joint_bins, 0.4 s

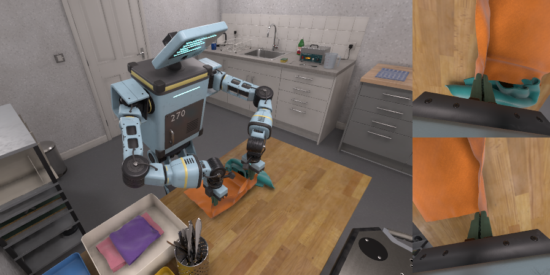R joints 79 34 -89 97 70 -81 -21, 438 -155 841, -4 0 -100, 99 -9 -4, 2. L joints 92 22 -107 87 83 -70 -27, 460 98 837, -5 1 -100, -100 7 5, 2. Torso joints 492. Base. Camera 930 -661 1651, -61 58 -54, 71 70 -4

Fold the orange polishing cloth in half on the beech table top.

139 144 130 178 136 111 160 0 143 144 131 179 127 115 160 0 128 128 128 128
